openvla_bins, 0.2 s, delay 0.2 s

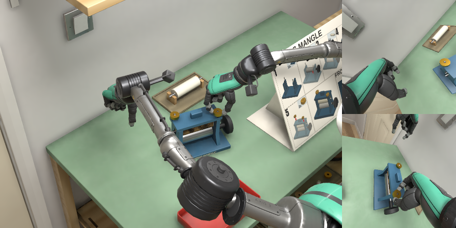R 136 -10 1452, 0 71 70, -98 -14 14, 12, tips 14 28 124, 15 65 125, 7 45 63, -10 43 57, -22 42 51. L -120 1 1362, 0 71 70, 43 63 -64, 32, tips 15 -15 124, 15 -79 125, 6 -44 74, -10 -40 66, -22 -39 60. Base. Camera 1967, 1 -71 -70

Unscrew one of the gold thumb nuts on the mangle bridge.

128 128 128 128 128 128 40 127 121 129 127 135 129 128 128 128 128 128 128 128 128 128 128 128 128 128 128 128 85 128 128 128 128 128 128 128 128 128 128 128 128 128 128 128 128 128 128
